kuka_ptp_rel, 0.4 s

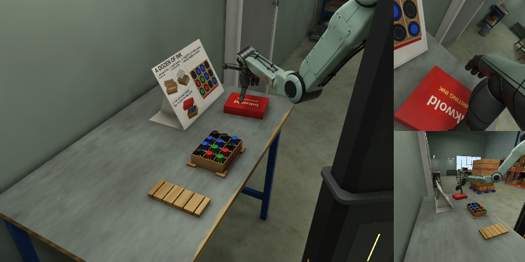R joints -18 23 69 -27 -67 49, 711 134 84, 0 0 -100, 90 -44 -1, 115, tips 20 -37 132, 27 148 133, 5 149 134, -16 149 129. Torso joints 839. Base. Camera -695 508 842, 82 -8 -56, -11 -99 -1

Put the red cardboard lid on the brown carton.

PTP_REL {A1 0.23, A2 0.52, A3 -1.12, A4 -0.04, A5 0.51, A6 0.32}
